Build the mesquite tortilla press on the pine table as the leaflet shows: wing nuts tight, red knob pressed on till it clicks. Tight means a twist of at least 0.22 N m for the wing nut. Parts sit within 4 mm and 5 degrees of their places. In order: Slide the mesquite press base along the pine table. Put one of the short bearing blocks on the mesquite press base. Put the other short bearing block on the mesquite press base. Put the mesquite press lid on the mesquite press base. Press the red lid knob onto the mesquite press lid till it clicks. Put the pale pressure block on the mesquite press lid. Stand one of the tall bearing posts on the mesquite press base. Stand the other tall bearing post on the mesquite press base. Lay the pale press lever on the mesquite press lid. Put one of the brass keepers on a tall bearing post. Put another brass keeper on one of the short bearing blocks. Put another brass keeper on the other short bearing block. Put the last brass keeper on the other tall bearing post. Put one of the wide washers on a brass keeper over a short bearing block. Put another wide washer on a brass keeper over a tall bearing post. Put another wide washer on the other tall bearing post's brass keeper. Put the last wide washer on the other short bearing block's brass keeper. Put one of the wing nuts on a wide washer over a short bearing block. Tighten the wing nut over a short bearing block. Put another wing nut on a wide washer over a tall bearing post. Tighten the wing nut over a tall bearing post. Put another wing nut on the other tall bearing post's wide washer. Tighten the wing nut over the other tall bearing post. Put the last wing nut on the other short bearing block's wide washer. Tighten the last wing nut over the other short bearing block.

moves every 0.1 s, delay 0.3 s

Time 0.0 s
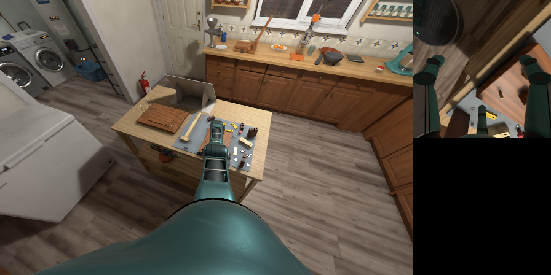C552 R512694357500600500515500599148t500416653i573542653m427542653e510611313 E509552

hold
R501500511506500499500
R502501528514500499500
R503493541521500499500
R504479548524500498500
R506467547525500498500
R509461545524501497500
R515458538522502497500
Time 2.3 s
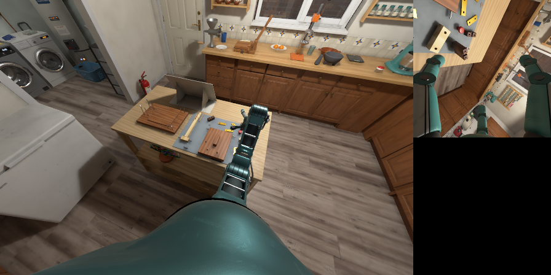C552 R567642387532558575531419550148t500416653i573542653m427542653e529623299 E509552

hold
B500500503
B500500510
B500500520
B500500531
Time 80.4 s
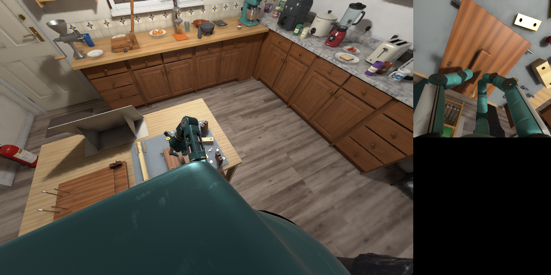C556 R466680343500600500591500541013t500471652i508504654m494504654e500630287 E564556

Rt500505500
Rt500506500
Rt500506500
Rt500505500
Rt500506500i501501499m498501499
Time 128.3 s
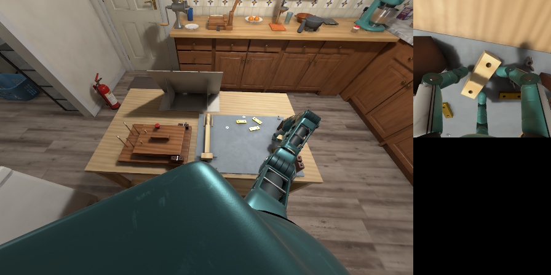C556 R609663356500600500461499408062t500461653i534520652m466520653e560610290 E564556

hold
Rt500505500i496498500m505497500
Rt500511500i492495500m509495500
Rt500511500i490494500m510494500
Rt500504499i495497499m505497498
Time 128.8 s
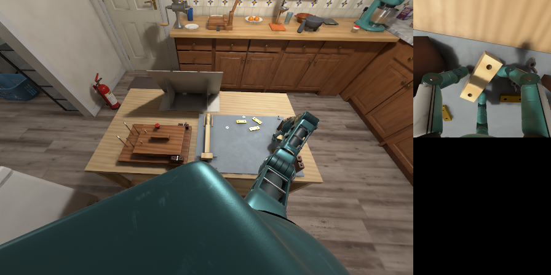C556 R609664357500600500461500408062t500461653i534520652m466520653e560611290 E564556

Rt500506497i493496497m508495496
Rt500509496i491495496m510494495
Rm508495497
Rt500511497
Rt500510497i495496499m504497499
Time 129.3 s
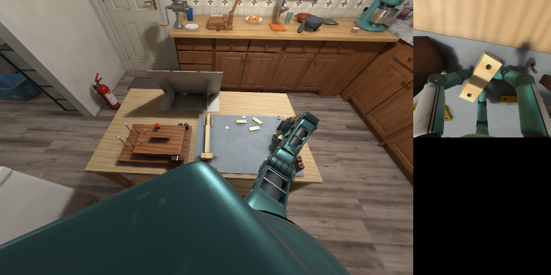C556 R609664357500600500461500408042t500469652i525514651m476514651e560611290 E564556

Ri496496499m503497499
Ri496496499m503496499
Ri496495498m503496499
R500498500i496495498m503495499
R500495500i496495498m503495499
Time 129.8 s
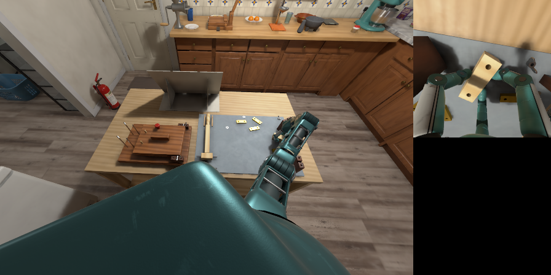C556 R609664357500600500461500408039t500469652i523513651m478513651e560611290 E564556

R500488500i497494498m503495499
R500479500i497494498m502495498
R500472500i497494498m502494498
R500468500i497493498m502494498
R500472500i498493499m502494499
R500484500i498493498m501494499
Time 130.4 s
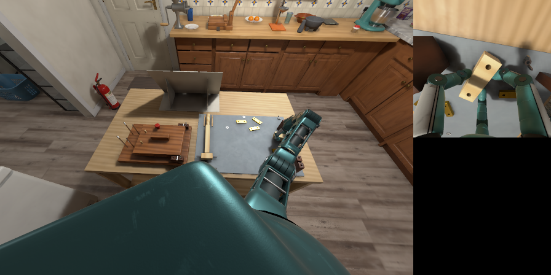C556 R610660357500600500461500408039t500469652i523513651m478513651e560610291 E564556

Ri498493498m501494499
Ri498493498m501494499
Rt500511496i498493498m501494499
R498494497i499493498m501494499
R493481490i499493499m501494499
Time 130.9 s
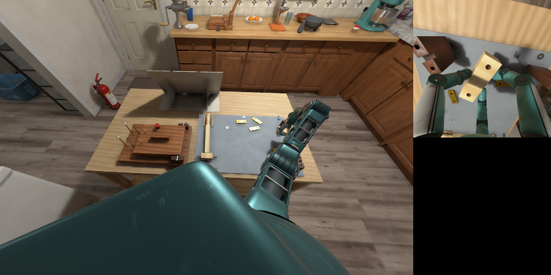C556 R610649357500600500461500408039t500469652i523513651m478513651e561608292 E564556

R485472480501500499500i498493499m501494499
R475473469502500498500i498493499m501494499
R469479461502500498500i498493499m501494499
R469485462502500499500i498493498m501494498
R474491468i498493498m501493499
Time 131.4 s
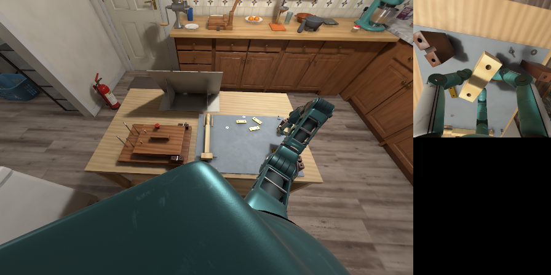C556 R607643353501600501461501408039t500469652i523514651m478513651e560611290 E564556

R485496481500500500500i498493498m501494499
Ri498493498m501494499
Ri498493499m501493499
R500501500499500501500i498493499m501493499
Ri498493499m501493499
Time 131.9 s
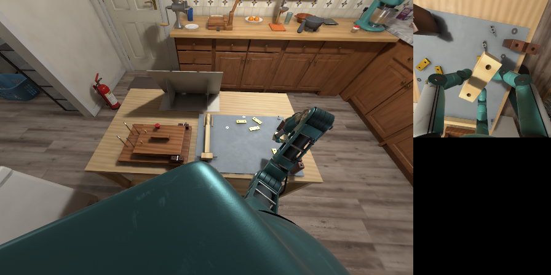C556 R594636337504600505461506408039t500469652i523513651m478513651e553624282 E564556

Ri498493498m501493499 B500500505
Ri498493498m501493499 B500500513
Ri498493498m501493499 B500500524
R499500501i498493498m501493498 B500500533
Ri498493498m501493498 B500500542
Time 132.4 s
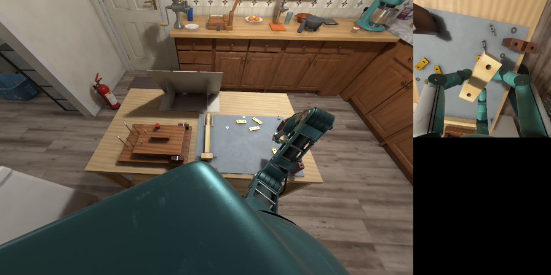C556 R594636337503600504461505408039t500469652i523514651m478513652e553624282 E564556

Ri498493498m501493498 B500500551
R499499500i498493498m500494499 B500500559
Ri499493498m500494499 B500500566
R499500501i499493498m500494499 B500500571
R499500501500499500500i499493499m501493499 B500500576
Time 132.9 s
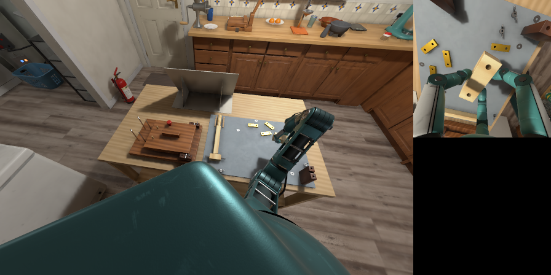C556 R593636337503600504461505408039t500469652i523513651m478513651e553624282 E564556

Ri498493499m501493499 B500500580
Ri498493499m501493499 B500500583
Ri498493499m501494499 B500500584
Ri498493498m501494498 B500500585
Ri498493498m501494499 B500500585
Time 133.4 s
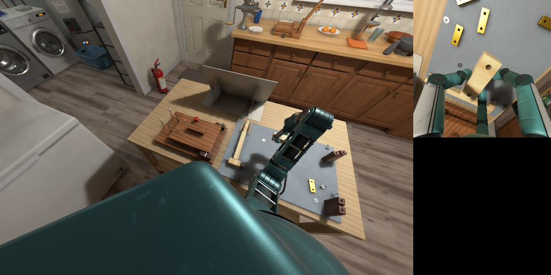C556 R593636337503600504462505408039t500469652i523514651m478513651e553624282 E564556

Ri498493498m500494499 B500500584
Ri499493498m500494499 B500500581
Ri499493499m501493499 B500500577
Ri499493499m501493499 B500500572
Rt500511496i499493499m501493499 B500500565
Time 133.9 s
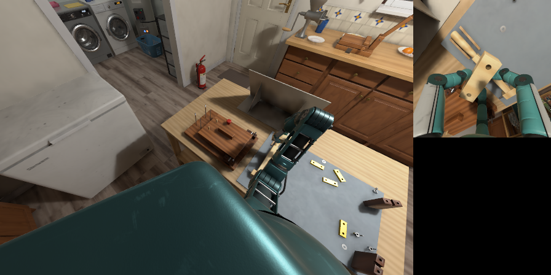C556 R593636337503600504462505408039t500469652i523513651m478513651e553624282 E564556

Ri498493498m501494499 B500500559
Ri498493498m501494498 B500500550
R501500499i498493498m501493498 B500500542
Ri499493499m501493499 B500500533
Ri499493499m500494499 B500500524
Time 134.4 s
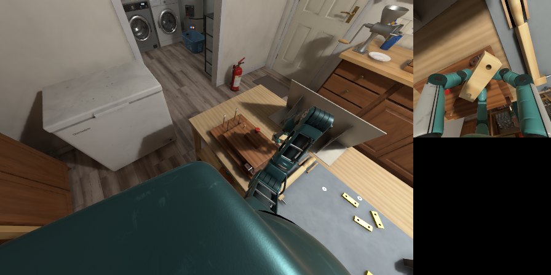C556 R593636337503600504462505408039t500469652i523514651m478513651e553624282 E564556

R501499499i499493499m500494499 B500500513
R501499499500501500500i498493498m501493499
Ri498493498m501493499
Ri498493498m501493499
Ri499493499m501493499
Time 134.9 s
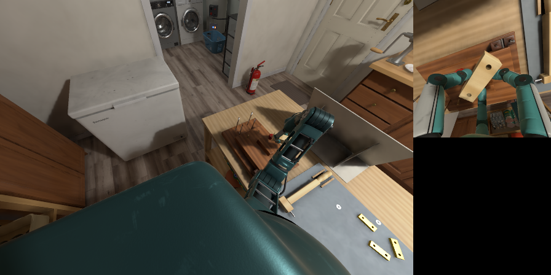C556 R593636337503600504462505408039t500469652i523514651m478513651e553624281 E564556

R500500500i499493499m501493499
Ri499493499m501493499
Ri498493498m501493498
Ri498493498m501493498
Ri498493498m500494498
Ri499493499m500494499
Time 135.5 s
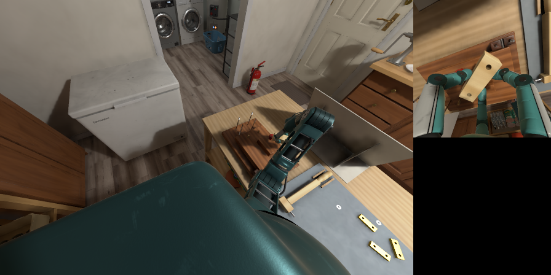C556 R594636337503600504461505408039t500469652i523514651m478513651e553624282 E564556

Ri499493499m500494499
Ri499493499m501493499 E488499
Ri498493498m501493499 E463496
Ri498493498m501493499 E429494
Ri498493498m500494499 E395491
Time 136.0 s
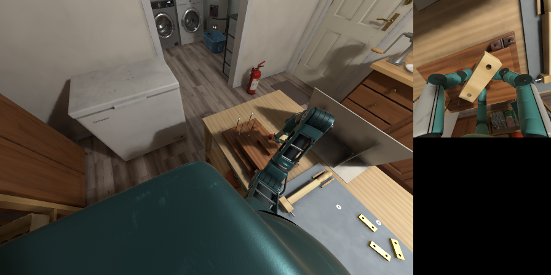C556 R593636337503600504461505408039t500469652i523514651m478513651e553624282 E564556

Ri499493499m501494499 E370489
Ri499493499m501493499 E356488
Ri499493499m501493499 E357488
Ri498493498m501494499 E371489
Ri498493498m501494499 E399492
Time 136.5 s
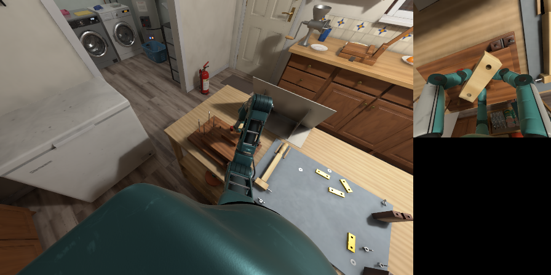C554 R539637365501600505505505400039t500469652i523514651m478513651e526625298 E538554

Ri498493498m501494499 E435495
Ri499493499m501493499
Ri499493499m501493499
Ri499493499m501493499
Ri498493498m501493498
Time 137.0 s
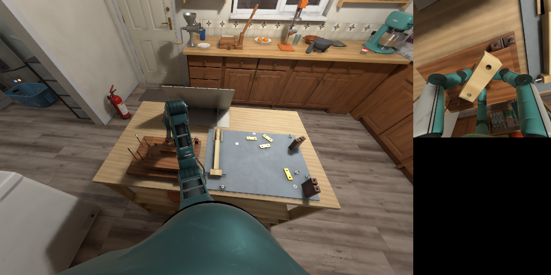C551 R461638363498600505558505419039t500469652i523513651m478513651e486625299 E506551

Ri498493498m501493498
Ri498493499m500493499
Ri499493499m500494499
R494500496500494500500i499493499m500494499
R485500490500487499500i498493498m501493499
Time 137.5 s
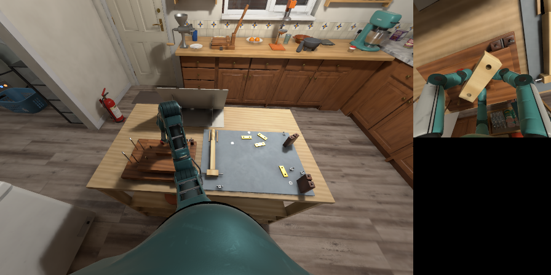C551 R457638362498600505560505420039t500469652i523513651m478513651e484626299 E504551

R477501483499479499500i498493498m501493499
R472501478499474499500i498493498m501493499
R472502475499471499500i499493499m501493499
R472502474499470499500i499493499m501493499
R475503473499470499500i499493499m501493499
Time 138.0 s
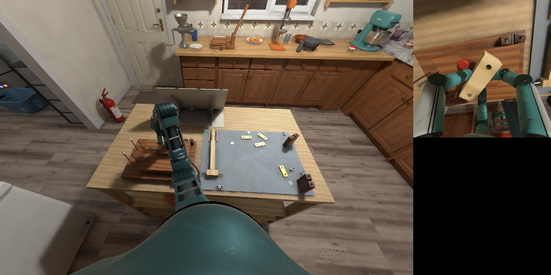C551 R450638357499600504576503435039t500469652i523513651m478513651e482626298 E504551

R477504473498471500500i498493498m501493498
R481506475498475500500i498493498m501493498
R486506481499480500500i498493498m500493498
R492505488499488500500i499493499m500494499
Ri499493499m500494499
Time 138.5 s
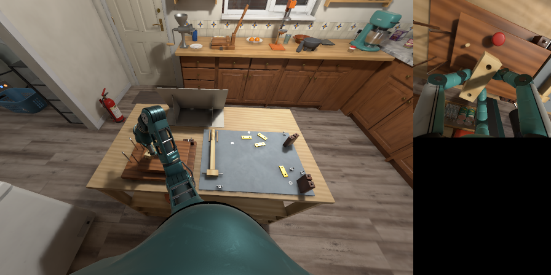C551 R437640343499600502598501482039t500469652i523513651m478513651e478626295 E504551

Ri499493498m501493499
Ri498493498m501493499
Ri498493498m501493499
R496500505i499493499m501493499
R491500512i499493499m501493499
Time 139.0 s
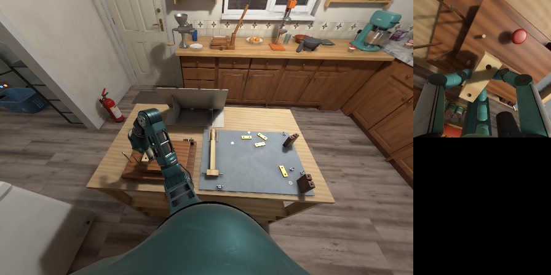C551 R434641339499600501600501497039t500469652i523513651m478513651e476627294 E504551

R488500516i499493499m501493499
R487502516i498493499m501493499
R488505514i498493499m501493499
R491508512i498493498m501493498
R495509508i498493498m501493498
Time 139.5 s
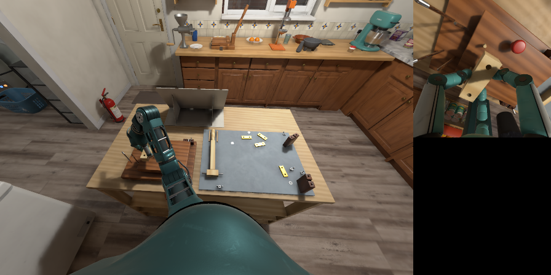C551 R431642344499600500600501496039t500469652i523514651m478513651e474624296 E504551

R498508503500501500500i498493498m500493498
R500507500i499493498m500494499
R500507500i499493498m500494499
R500505500i499493498m501493499
Ri499493499m501493499
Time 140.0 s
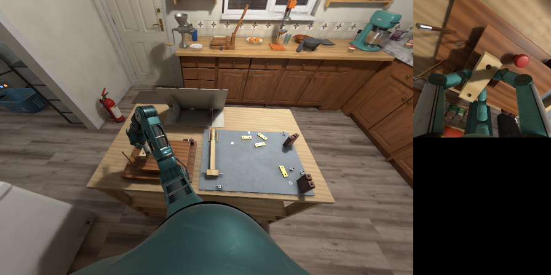C551 R427646348499600500600501496039t500469652i523513651m478513651e473622298 E504551

Ri499493499m501493499
Ri499493499m501493499
R501500500i498493499m501493499
R500505500i498493499m501493499
R500511500i498493499m501493499
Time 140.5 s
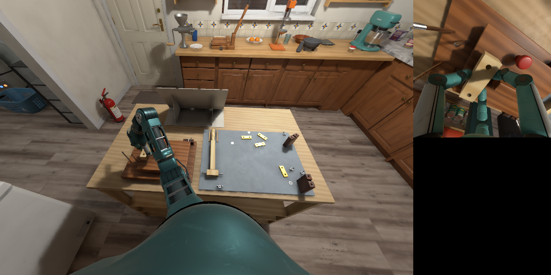C551 R427647348499600500600501496039t500469652i523514651m478513651e473623297 E504551

R500511500i499493498m501493499
R501508500i499493498m501493499
R500504500i499493498m501493498
R500502500i499493499m501493499
Ri499493499m500493499
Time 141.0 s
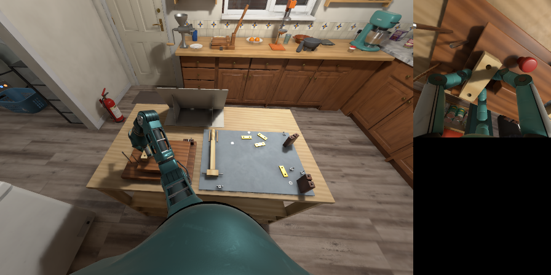C551 R427651348499600500600501496039t500469652i523513651m478513651e474624296 E504551

Ri499493499m500494499
Rt500509497i498495499m501495499
Rt500504499i499497500m500498500
Rt500499500i501500500m499500500
Rt500499500i501501500
Rt500499500i502501500m498501500
Rt500499500i503501500m497501500
Rt500496500i505503500m495503500
Rt500494500i507504501m491505501
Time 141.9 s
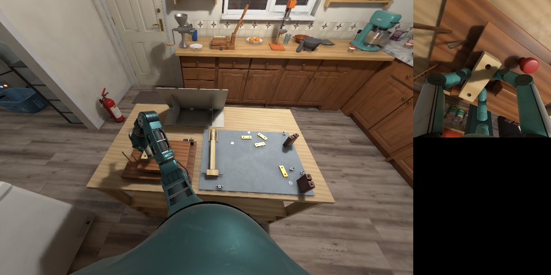C551 R427652348499600500600501496042t500467653i525514651m477513651e474624296 E504551

Rt500496500m493504501
Rt500499500
hold
hold
hold
R500496500
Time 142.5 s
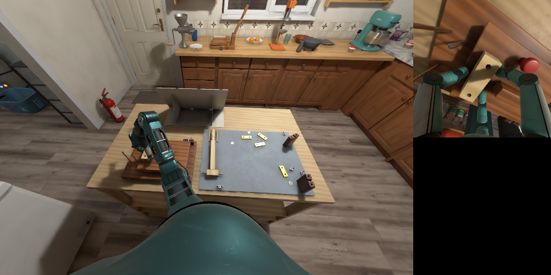C551 R427652348499600500600501496058t500462653i532518652m468519652e474624296 E504551

R500491500
R500482500
R500476500
R500471500
R500470500
R500478500
hold
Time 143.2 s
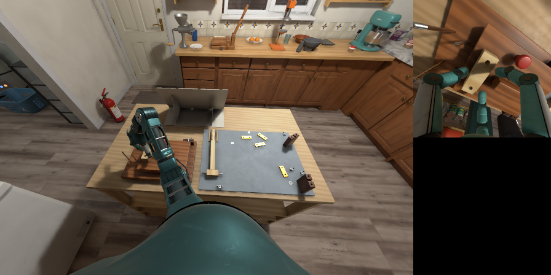C551 R427645348499600500600501496058t500462653i532518652m468519652e473622298 E504551

hold
hold
R518500507500505500500t500505500i496498500m504498500
R537500514500511500500t500505499i494497499m506497499
R553500519500516500500t500516495i480488493m520488493
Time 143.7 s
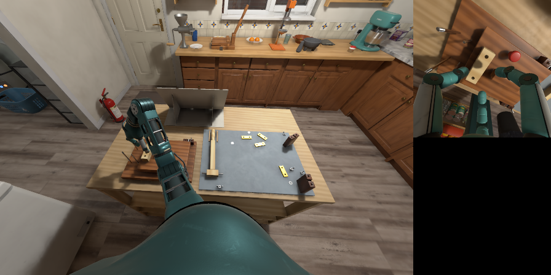C551 R427637348499600500600501496058t500462653i532518652m468519652e471618300 E504551

R559500519500518500500t500501500i499499500m501499500
R563500517500519500500t500510497i489493496m512493496
R563500514500519499500t500494502i509505503m492505503
R564501511500520499500
R564501509499520499500
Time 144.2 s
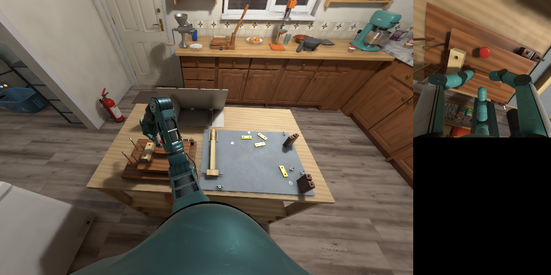C551 R446637355499600500597501476031t500473650i519511649m480511649e481621302 E504551

R565500506499520500500t500498501
R566500504500520500500
R565500501500520499500
R565500499500520499500
R564501496500520499500
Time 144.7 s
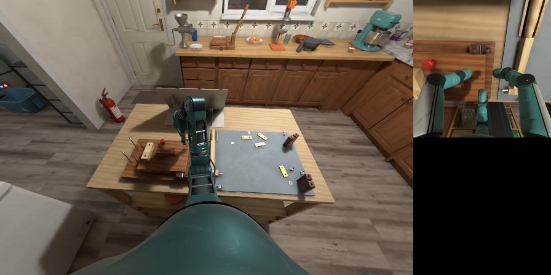C551 R480637360499600500582501443047t500468652i528516652m473516652e499625303 E504551

R564501495500520499500
R564500492500520499500
R565500490500520500500
R564500487500520500500
R563501486499520499500
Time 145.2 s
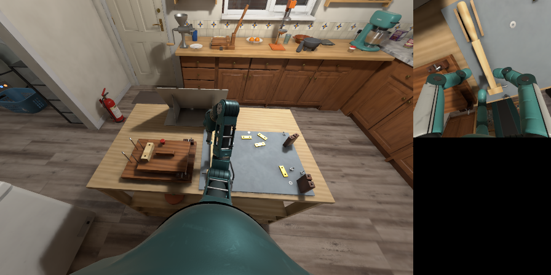C551 R513637360499600500557501418048t500468652i528516652m473516652e515627300 E504551

R563500484500520499500
R562500481500520499500
R561501479500520499500
R560501477500520499500
R560501474500519500500
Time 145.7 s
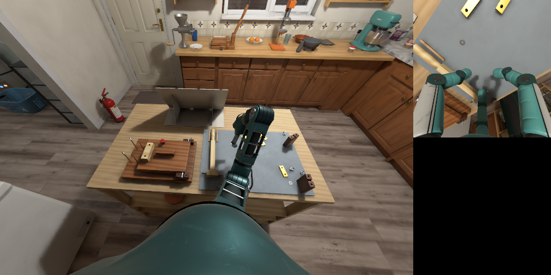C551 R547638353499600500524500403048t500468652i528516652m473516652e530627294 E504551

R559501471500519500500
R558501469499519499500
R556501467499518499500
R554501465500518499500
R552501462500518499500
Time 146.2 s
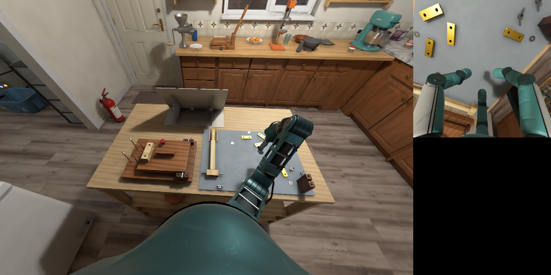C551 R578638341499600500489500401048t500468652i528516652m473516652e544625287 E504551

R551501460500518499500
R548502459500517499500
R541503462500515499500
R533503468500512499500
R519502481500507500500
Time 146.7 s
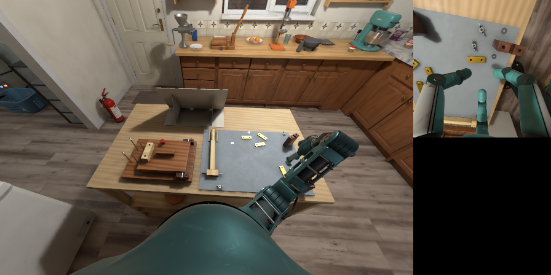C551 R606639322500600500457500410048t500468652i528516652m473516652e556622277 E504551

hold
hold
hold
hold
R500512500499500499500
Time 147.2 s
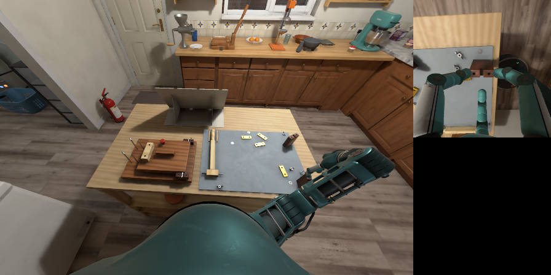C551 R620640309499600501442500419048t500468652i528516652m473516652e562620271 E504551

R500523501
R499529501
R500526501
R500525500
R500522500
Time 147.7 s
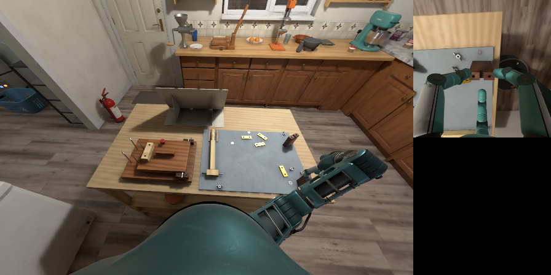C551 R620645309500600500442500419048t500468652i528516652m473516652e560622270 E504551

R500516500
R500509500
R500504500
hold
hold
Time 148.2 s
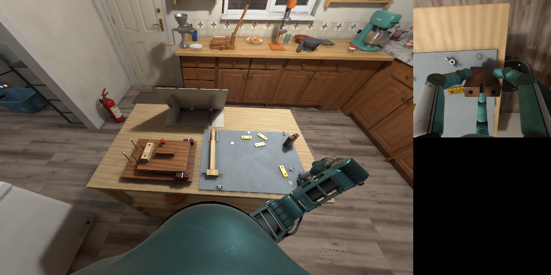C551 R620656309500600499442500419048t500468652i528516652m473516652e556626269 E504551

hold
Rt500505500i496498500m504498500
Rt500511500i491495500m509495500
Rt500511500i490494500m509495500
Rt500502499i497498499m503498499
Rt500504498i495497497m506496497
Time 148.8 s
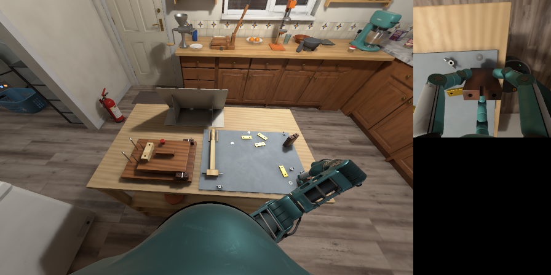C551 R620657309500600500442500419043t500471652i526515652m474515652e556627268 E504551

Rt500507497i492495496m511494495
hold
Rt500506498m511493495
Rm512493494
Rm512493495
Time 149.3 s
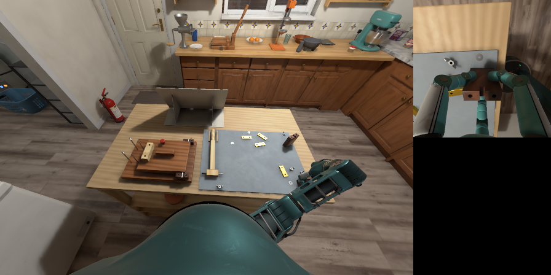C551 R620658309500600500442500419027t500480651i518510650m479512652e556627268 E504551

Ri495498498
Ri495498498m511493495
R499498500i495498498m512493495
R499494500i495499499m512492495
R500486500i495499499m512492495
R500477500i495499498
R500471500i494499498m512492495
